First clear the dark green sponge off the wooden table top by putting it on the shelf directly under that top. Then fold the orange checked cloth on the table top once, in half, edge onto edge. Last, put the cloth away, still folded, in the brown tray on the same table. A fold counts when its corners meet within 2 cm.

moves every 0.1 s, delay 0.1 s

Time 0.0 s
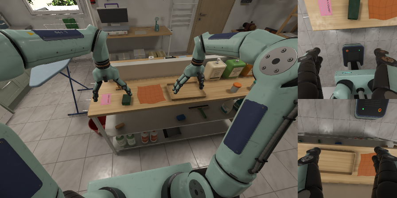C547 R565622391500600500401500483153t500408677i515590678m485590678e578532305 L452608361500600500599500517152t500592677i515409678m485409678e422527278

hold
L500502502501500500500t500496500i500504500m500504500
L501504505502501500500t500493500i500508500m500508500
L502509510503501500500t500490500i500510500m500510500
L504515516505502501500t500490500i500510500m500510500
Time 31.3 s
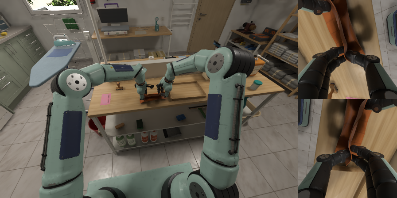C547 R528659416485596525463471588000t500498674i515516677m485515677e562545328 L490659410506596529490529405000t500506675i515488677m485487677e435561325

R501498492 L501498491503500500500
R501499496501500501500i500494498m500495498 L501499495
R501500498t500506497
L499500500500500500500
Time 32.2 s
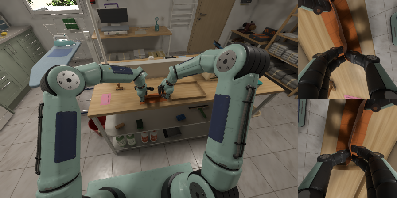C547 R528658412483594529464466587000t500498675i515517677m485515677e565541324 L491658406507594534491534406000t500506675i515488677m485487677e434557321

R499504505497500498500 L499503505497500500500
R498505507495500498500 L498505507495500501500
R499506509494500498500 L498506509494500501500
R499507510494500497500 L499507510493501501500
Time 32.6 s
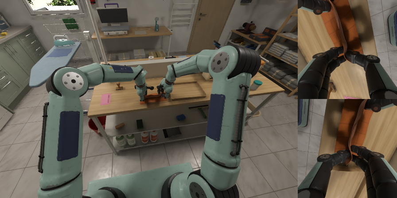C547 R528660414485596525463471588000t500498675i515517677m485515677e563544327 L490660409506596529491529405000t500506675i515488677m485487677e434560323

R499506511495499497500 L499506510494501500500
R498505510495499498500 L498505510495500500500
R499504508496500498500 L498504508496500501500
R499503506497500498500 L500504506496500501500
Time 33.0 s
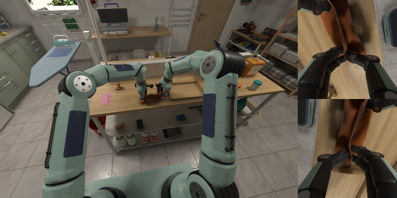C547 R527663419488598516461480590000t500498675i515516677m485515677e559550334 L490662413505598520490520403000t500506675i515488677m485487677e438568329

R499502504498500499500 L500502505
R500502503 L499501503499500500500
hold
R500501501
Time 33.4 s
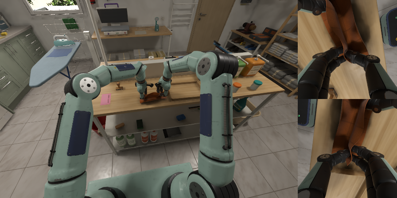C547 R527663420489598514461482590000t500498675i515516677m485515677e557552336 L490663414505598517490518402000t500506675i515488677m485488677e439571331

hold
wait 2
R501500499
R501500498
R501500497 L500500498
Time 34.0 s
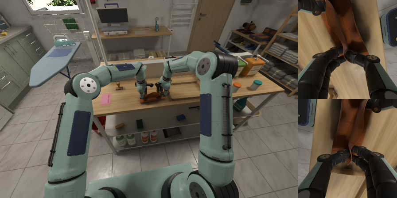C547 R527663420489598514461482590000t500498675i515516677m485515677e558552336 L490663414505598517490518402000t500506675i515488677m485488677e439570331

R501500495 L500499497
R501499494 L500498496
R501499493 L500498496
R501499494 L501499496
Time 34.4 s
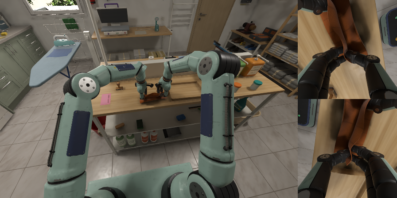C547 R527663418489598515461482590000t500499675i515516677m485515677e558551334 L490663413505598518490518402000t500506675i515488677m485488677e439570330

R501498495 L500499497
R501499496 L500499498
R501499498 L500499498
hold
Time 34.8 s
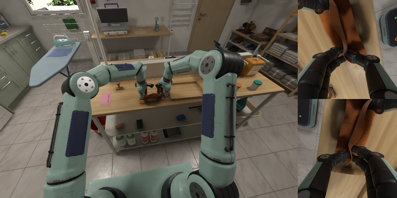C547 R527663416489598515461482590000t500499675i515516677m485515677e559549333 L490662412505598518490518402000t500506675i515488677m485488677e438568329

hold
hold
R500500501t500505497 L500500501m500504499
R499500502t500494501i500502500m500503500 L500500503t500505500i500497500m500496500
R499500504t500475503i500513501m500514501 L500500505t500522502i500483501m500483501
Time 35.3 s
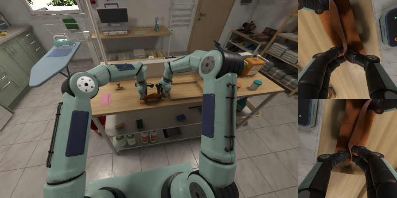C547 R527662416489598514461482590000t500498675i515516677m485515677e558549333 L490662412505598517490518402000t500507675i515488677m485487677e439569329

R498499506t500469502i500521501m500522501 L500500506t500527502i500475501m500476502
R497500509t500474501m500519501 L500499508t500526501m500479501
R497500511t500483499 L499500510i500488500
R497501513 L498501513
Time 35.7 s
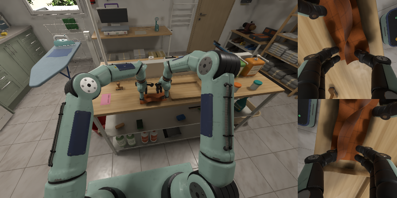C547 R527662420489598514461482590048t500466677i515536678m485536678e557551335 L490662416505598517490518402050t500537677i515464678m485464678e440571331

R496501515 L499501514e503513507
R496501516 L499501515
R496501516 L498501515
R497502516 L498501516501500500500
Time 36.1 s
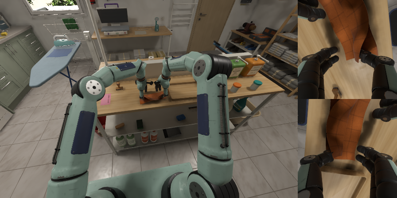C547 R525663426489598514461483591054t500461676i515537678m485537678e555556339 L489663422505598517490518402054t500539677i515463678m485462678e443577334

R497502517 L499501516
R497501517 L499501515
R496501516 L499501515501500500500
R497501515 L498501515
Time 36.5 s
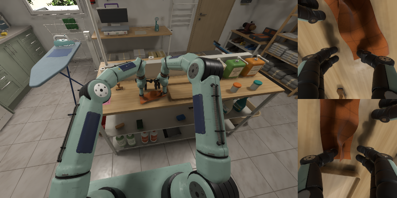C547 R524664432489598514461483591054t500461676i515537678m485537678e553560343 L489663427505598518490518402054t500539677i515463678m485462678e446581336

R497501514500500500500 L498501513
R497501513 L499501512
R497501511t500500501 L500500510
L500500506
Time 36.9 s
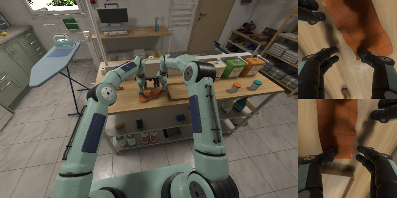C547 R523664438489598514461483591054t500461676i515537678m485537678e551566347 L488663433506598518490519402054t500539677i515463678m485462678e450588338

R500501502
hold
hold
R498500502500500501500
R497499503500500504500
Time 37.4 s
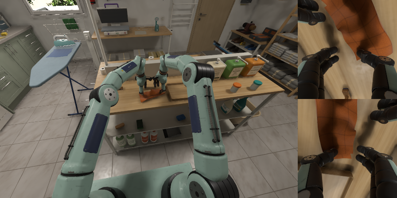C547 R523664439489598514461483591055t500461677i515537678m485537678e550568348 L488663434505598518490519402054t500539677i515463678m485462678e452590339

R494497505500500508500
R492494507499500511500
R490495509498500512500 L500501500
R488497509498500513500 L500502500
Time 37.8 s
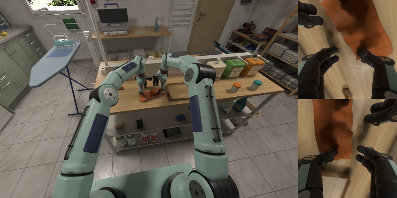C547 R519662441478597512463480591054t500461677i515537678m485537678e554572350 L488663434505598519490519402054t500539677i515463678m485462678e452590338

R489500509498500512500 L500502500
R492502508499500510500 L500503499
R495505506499500506500 L500504500
R498506504500500504500 L500505500
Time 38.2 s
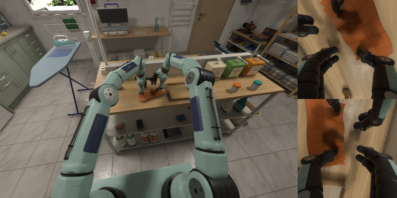C547 R515662445464593510467477591054t500461677i515537678m485537678e557579353 L488664434505598518490519402053t500538676i515463678m485462678e451590338

R502506503 L500506500t500501501
R505506503 Lt500502501
R507506504t500500499 L500506501
R509506504t500499500 Lt500504501
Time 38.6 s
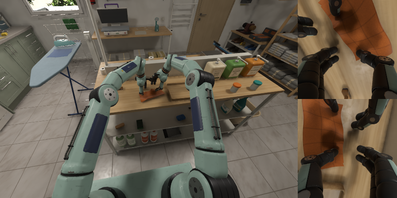C546 R515663446461592509467477592053t500462677i515537678m485537678e558581355 L488664434505598518490519402052t500537676i515463678m485462678e452590339

R510506505t500498500
R511505505t500497501
R512505505t500496501 Lt500505502
R512505505
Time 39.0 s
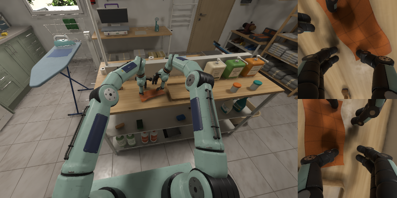C546 R518663447461592509468477592052t500463676i515537678m485537678e559582355 L488664434505598518490519402052t500537676i515463678m485462678e452590339

R511505505t500495501 Lt500506502
R510505505
R508505504t500495501
R506505503t500495501 Lt500507501
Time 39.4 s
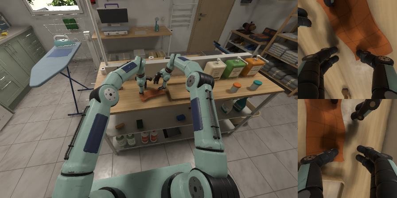C546 R522663449461591509468477592053t500462676i515537678m485537678e560584356 L488664434505598518490519402052t500537677i515463678m485462678e452590339

hold
hold
R503506498t500495501 L500506499t500508501
R502506493501500498500 L500506496
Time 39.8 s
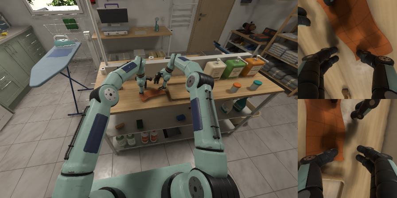C546 R522663449461591509468477592053t500462676i515537678m485537678e561584356 L488664434506598518490519402052t500537676i515463678m485462678e452590339

R502506490 L500506495
R503506489501499498500t500493502 L500505494t500509502
R503506488501499498500 L500505494t500510502
R503506487500499497500t500492502 L500505493
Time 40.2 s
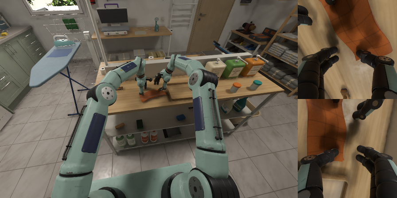C546 R522663445462592510468477592051t500464676i515537678m485537678e562577353 L488664432505598518490519402052t500537676i515463678m485462678e449586338

R503506486t500491502 L500506492
R503506486501500498500t500490502 L500506493t500510502
R504506485501500498500 L500506493
R504506484501500497500t500490502 L500506492
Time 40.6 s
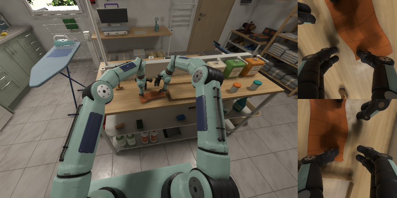C546 R523663440465593510467477592052t500463676i515537678m485537678e564571349 L488664429505598519490519402053t500538677i515463678m485462678e447583337

R503506485t500489502 L500506493
R503506486500500498500 L500506493t500510501
R503506487500499498500 L500507493
R503506488500499498500 L499507494
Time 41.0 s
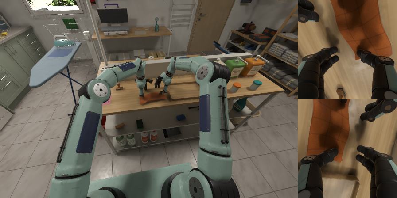C546 R524663434467594511466478592053t500462677i515537678m485537678e565565346 L489663426505598518490519402055t500540677i515463678m485462678e445580336

R503506489 L499506495
R502506491501500498500t500490501 L499506495
R502504494 L499504497
R502501497 L499501498
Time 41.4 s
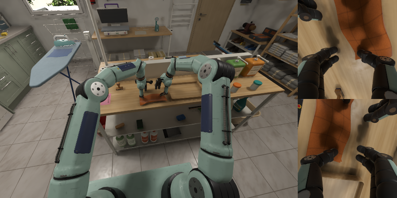C546 R524663430469594511466478591054t500461677i515537678m485537678e565563344 L489663424506598518490519402055t500540676i515463678m485462678e444578335

R503496499 L499496499t500507501
R503491498501500499500t500495501 L499490498501500501500t500505501
R502484494502500498500t500498500 L499484494t500501501
R502481489502499496500t500506499 L499480489502500500500t500494499
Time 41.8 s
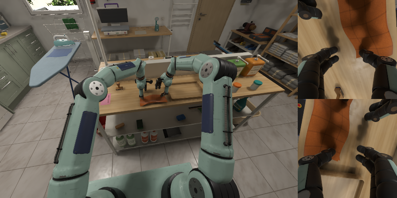C547 R525661429470595512466478591063t500452678i515537678m485537678e565559340 L489661423505598519490519402062t500547678i515463678m485462678e443575333

R504482483502499495500t500508499 L499481482502500500500t500493499e486477487
R506486477503500495500t500507499 L498484475502500501500t500494499e484474484
R507490470504500494500 L498489468
R509493465504500493500 L498493463502500501500
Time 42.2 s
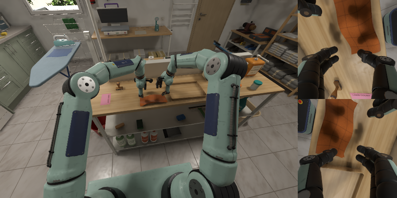C547 R526654423475596515464477590056t500459677i515537678m485537678e565551334 L488654416504598521490522403056t500541677i515463678m485462678e438567328

R508498464503500493500 L498498462502499501500
R508503466503500494500 L498503464
R506508471502500495500 L499508470500500501500
R505511476501500496500 L500512476
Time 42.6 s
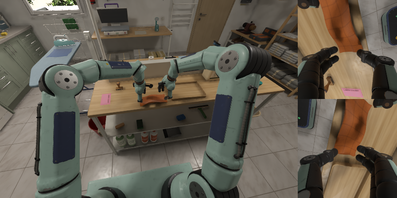C547 R531653407485597521462475589055t500461677i515537678m485537678e566539320 L487653400503597524491525404055t500540677i515463678m485462678e432554318

R503514483501500497500 L501514482500500500500
R502515488501500498500 L502514488
R502512493 L502512493500500500500
R501507496 L501508496
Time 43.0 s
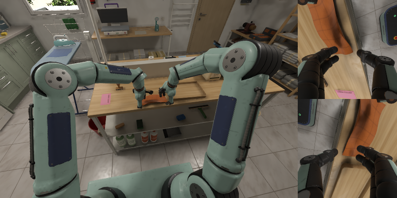C547 R532659400489597523461475588055t500461677i515537678m485537678e565538319 L488658393502597525491525404055t500540677i515463678m485462678e432552317

R500503498
hold
hold
L500500500
